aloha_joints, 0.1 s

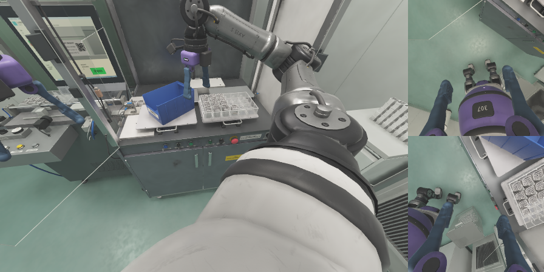R joints 84 79 -59 114 -81 113 -142, 378 -420 260, 1 0 -100, -2 -100 0, 89. L joints 109 4 -83 80 -72 101 -102, 444 -37 308, 0 0 -100, 0 -100 0, 100. Torso joints 230. Camera 88 -65 491, 42 -57 -71, -81 -59 0
[1.910, 0.075, -1.454, 1.389, -1.258, 1.764, -1.776, 1.00, 1.472, 1.380, -1.036, 1.995, -1.405, 1.968, -2.475, 0.89, 0.230]

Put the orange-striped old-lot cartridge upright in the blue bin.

[1.910, 0.075, -1.454, 1.390, -1.258, 1.764, -1.775, 1.00, 1.434, 1.471, -1.042, 2.002, -1.455, 1.906, -2.471, 0.78, 0.230]
